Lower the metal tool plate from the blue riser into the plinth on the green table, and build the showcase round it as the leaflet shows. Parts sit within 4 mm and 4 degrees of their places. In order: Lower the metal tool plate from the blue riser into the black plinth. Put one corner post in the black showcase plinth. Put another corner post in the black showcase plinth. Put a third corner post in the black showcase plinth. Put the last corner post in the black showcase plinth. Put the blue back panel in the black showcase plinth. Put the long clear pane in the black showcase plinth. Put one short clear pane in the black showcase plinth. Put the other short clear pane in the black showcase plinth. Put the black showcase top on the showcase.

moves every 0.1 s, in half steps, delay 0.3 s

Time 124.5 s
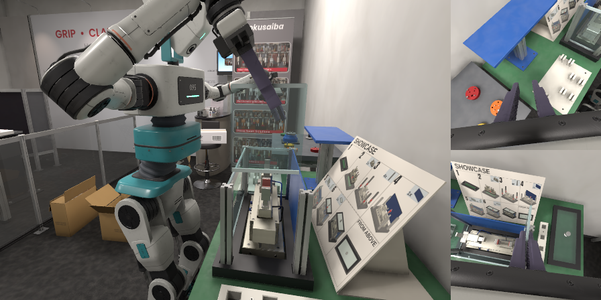C515 R527511369551586493484501401003e437502356 L570540549533582453417500444029e490509621

R500500500
hold
hold
R499508502
R498516503
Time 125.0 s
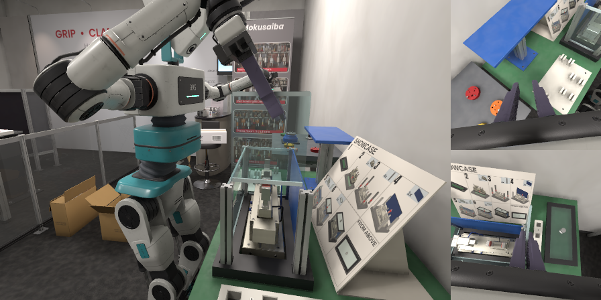C515 R527514367550586491482500402003e436503356 L570540549533582453417500444029e490509621

R499520502
R500520500
R500512500
hold
hold
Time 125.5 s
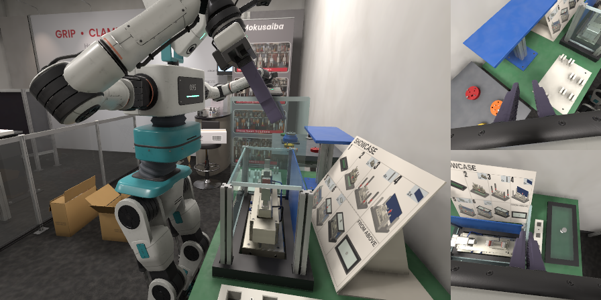C515 R527518367550586491482500402003e434504355 L570540549533582453417500444029e490509621

R500514500
R500534500
R500558500
R500574500
R499584502
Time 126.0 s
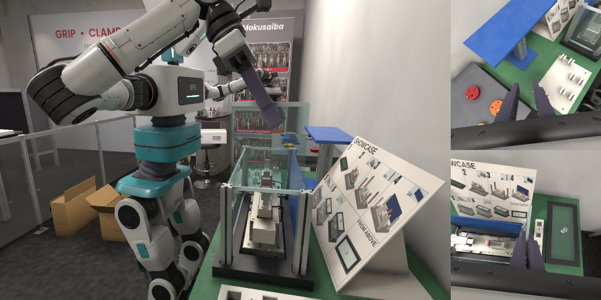C515 R527521367550586491482500402003e432505355 L570540549533582453417500444029e490509621

R499586502
R500588500
R500586500
R500580500
R500568500
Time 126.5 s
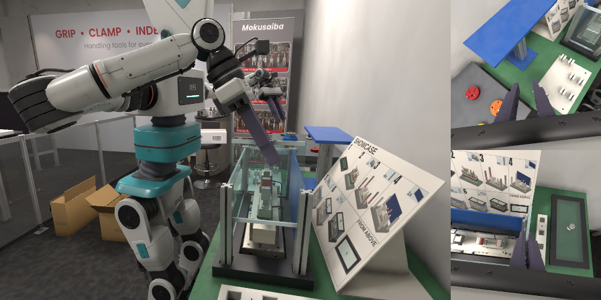C515 R527543367551586491482500402003e423509355 L570540549533582453417500444029e490509621

R500552500
R500536500499500502526
R500524500
R500516500
hold
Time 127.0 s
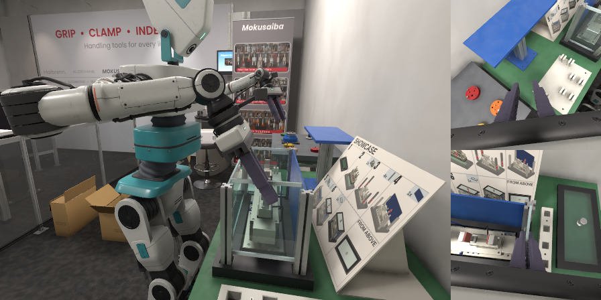C515 R527561367550586491481500402003e420511356 L570540549533582453417500444029e490509621

hold
hold
hold
hold
R496484502
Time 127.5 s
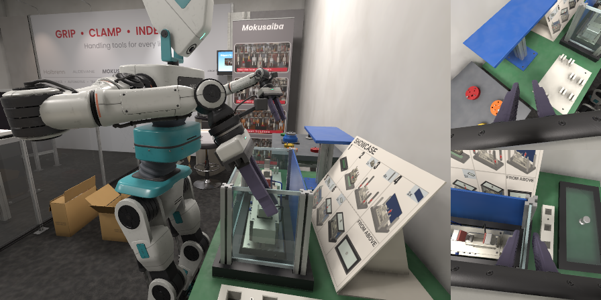C515 R527564367550586491481500402029e420512356 L570540549533582453417500444029e490509621

R492466502
R483440501
R481424496500504500531
R495434465499516497500
R513458431498528496500
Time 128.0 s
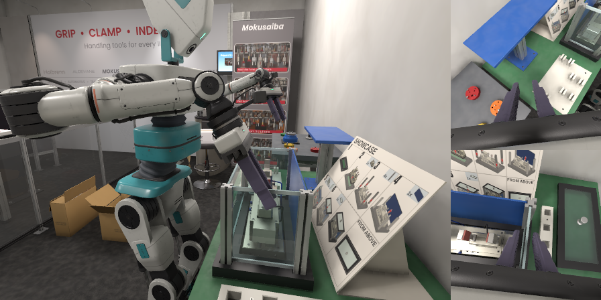C515 R524555367550586490481500402029e419510356 L570540549533582453417500444029e490509621

R525480412496534495500e521498496
R528492407497534493500e529500499
R529496405497536493500
R529500405495536492500
R529506405494536494500
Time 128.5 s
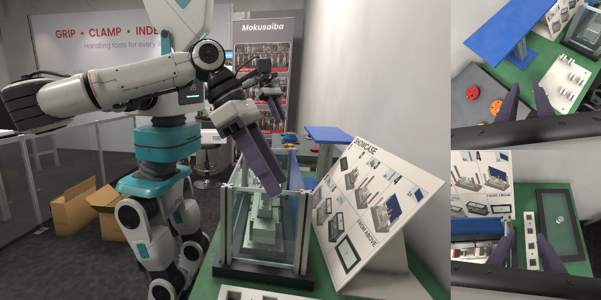C515 R528546350549584477459499409060e423509355 L570540549533582453417500444029e490509621

R528518407494536494500
R525542415494534494500
R522568427496528495500
R518586443496522495500
R513596454496518495500
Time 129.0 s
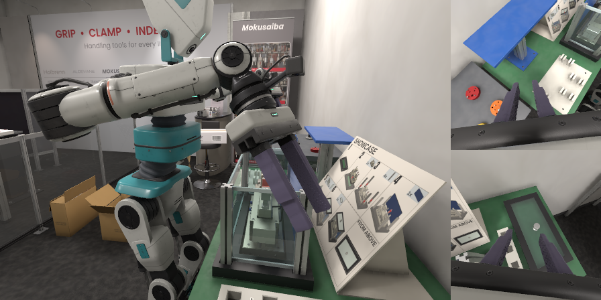C515 R536551325542581459431499427060e434513356 L570540549533582453417500444029e490509621

R511600462498514496500
R512600465498512496500
R513594466497512498500
R512584468497510498500
R513562475
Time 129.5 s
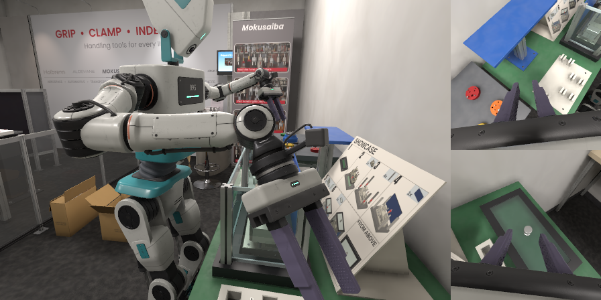C515 R539576312537579451420500440060e440522358 L570540549533582453417500444029e490509621

R510540483
R507520492500500500500
R502506497
hold
hold
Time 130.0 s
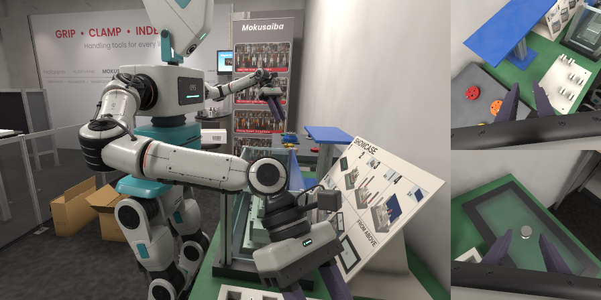C515 R542590306535578448417500444060e447527361 L570540549533582453417500444029e490509621

R504514493
R508530484
R513538478500498500500
R514536476500498500460
R511528481500500500460
R509518489498500499460
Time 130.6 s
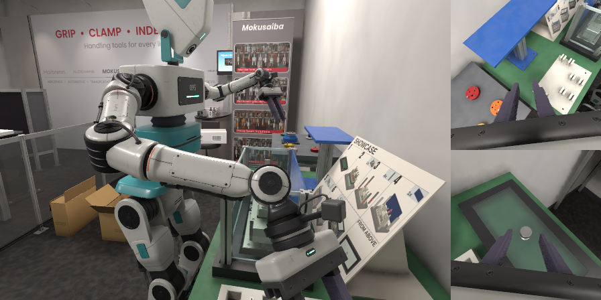C515 R544595303535578448417500444060e450529363 L570540549533582453417500444029e490509621

R506508494498500499460
R499504497500500500471
hold
hold
hold
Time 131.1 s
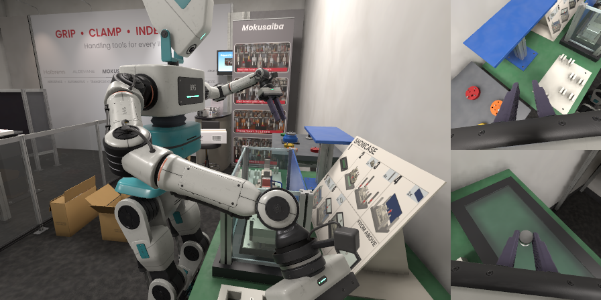C515 R546599300536578448418500443029e455531365 L570540549533582453417500444029e490509621

hold
R498490499
R498474499
R501448498
R503432499
R501440503
R499458502
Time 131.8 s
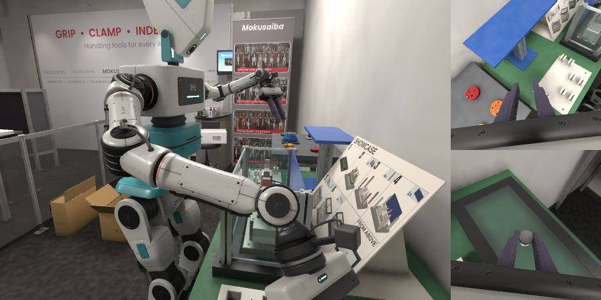C515 R545595300535578448418500443029e454529364 L570540549532582453417500444029e490510621

R500478500
hold
hold
hold
R495480504498496499500
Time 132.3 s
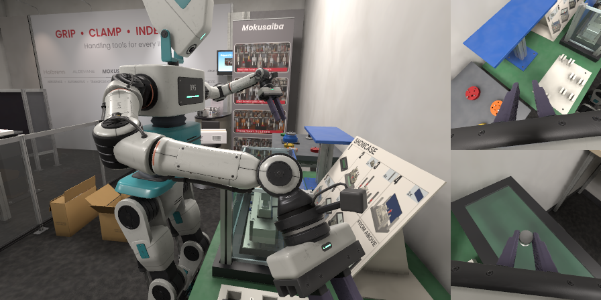C515 R546586300536578448418500443029e452526362 L570540549532582453417500444029e490509621

R489460510498490499500e470480484
R484434516498482499500e455468478
R479414523500478500500
R476400525500474500500
R476394528500472500500
R475394530498472499500
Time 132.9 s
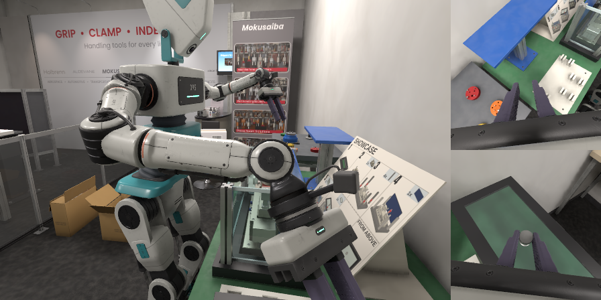C515 R543576302541578452424500435029e443520358 L570540549532582453417500444029e490509621

R476396532499472497500
R478404545501468498500
R480416560500466500500
R486438578498464499500
R491460590499464497500
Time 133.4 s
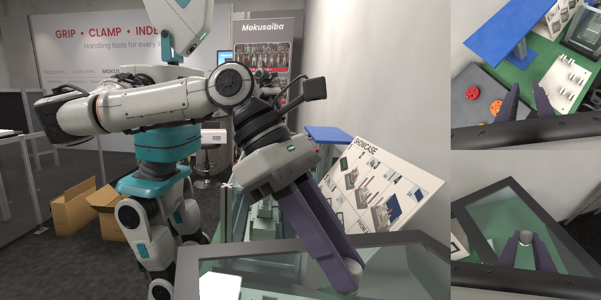C515 R537550310552578465444500417029e430511355 L570540549532582453417500444029e490509621

R493480601500464500500
R495488609500464500500
R498496613500462500500
R498498613500462500500
R497496615501462498500
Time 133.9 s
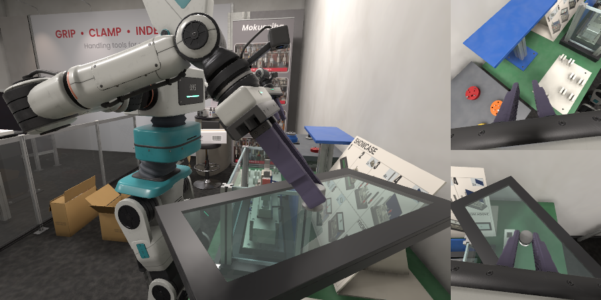C515 R534538334561578484475499403029e421508356 L570540549532582453417500444029e490509621

R497496615501464498500
R499496616502464501500
R500496617502464501500
R502496618501466498500e520500498
R501498615501468498500
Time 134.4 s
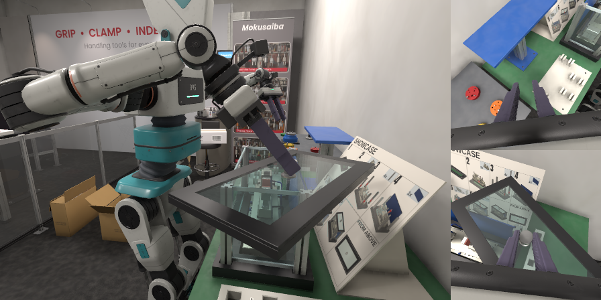C515 R532538364563577506510500401029e419508356 L570540549532582453417500444029e490509621

R501496615500468500500
R501498612500468500500
R501498608501470498500
R501500596501472498500
R499510564500480500500
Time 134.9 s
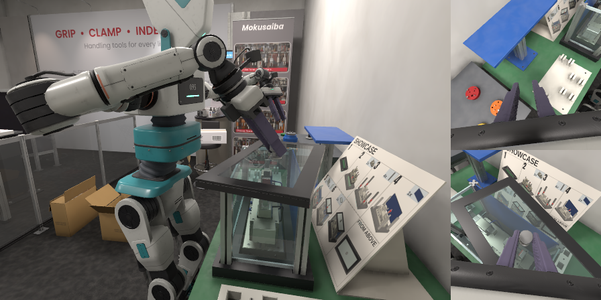C515 R533538396557578525541500409029e428510355 L570540549533582453417500444029e490509621

R499518530
R499514509503498499500
hold
hold
hold
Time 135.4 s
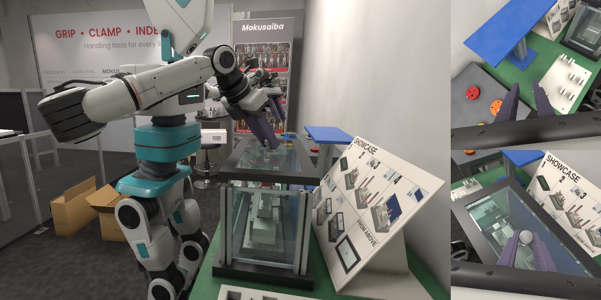C515 R533541414552578535556500417029e435513356 L570540549532582453417500444029e490509621

R496506500
R493514500500498500500
R493520500
R497522501502500501531
R500518500
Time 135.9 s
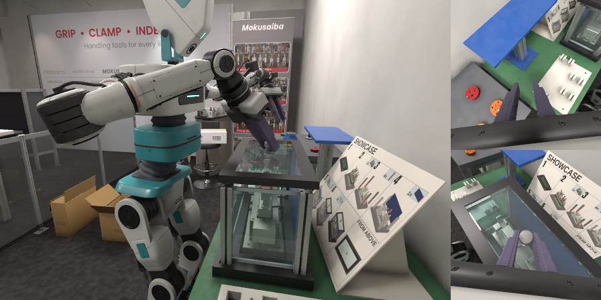C515 R532543413552578536556500417029e434514356 L570540549532582453417500444029e490509621

R501512498
R498506499
hold
hold
hold
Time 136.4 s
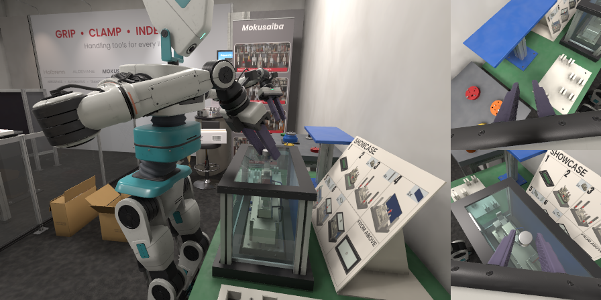C515 R532547414552577537557501418060e432515356 L570540549533582453417500444029e490509621

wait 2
R491486495
R482468487
R471444478
R460430469
R452424455
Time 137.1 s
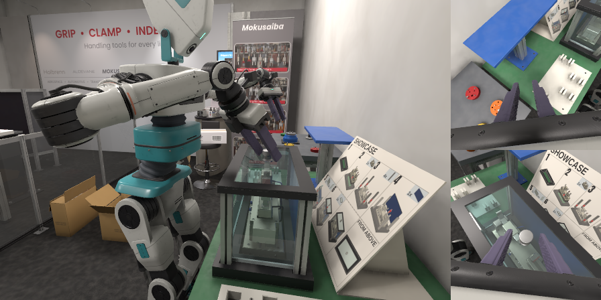C515 R531546413551578536557501418060e431513356 L570540549532582453417500444029e490509621

R448426446
R449430444
R455438447
R466454459
R479472473
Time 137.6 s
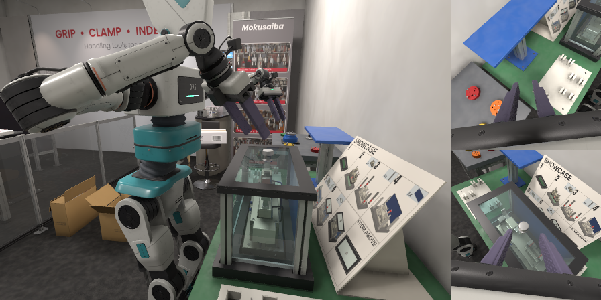C515 R518525400552577536557501418060e418506356 L570540549533582453417500444029e490509621

R489488487
R498496496
hold
hold
hold
